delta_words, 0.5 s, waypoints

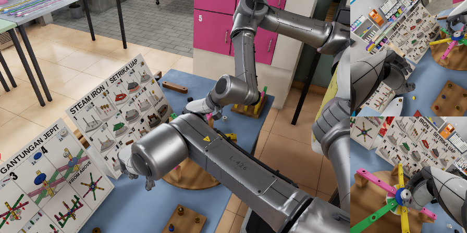R 52 684 708, 0 100 -1, -88 1 47, 23, tips 15 28 134, 26 68 135, 7 66 135, -12 47 60. L -90 560 412, 0 100 0, 61 0 -79, 32, tips 15 -27 134, 25 -75 135, 7 -75 135, -11 -44 71. Base. Camera 804, -1 66 76, 100 2 0

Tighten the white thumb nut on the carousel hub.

R right 1 away 2 tipaway 1 cw 34 close 15t501513497i499495499m500497499r500499500 L right 0 tipaway 0 open 1t500501500i500501500m500500500r500500500 B500500500
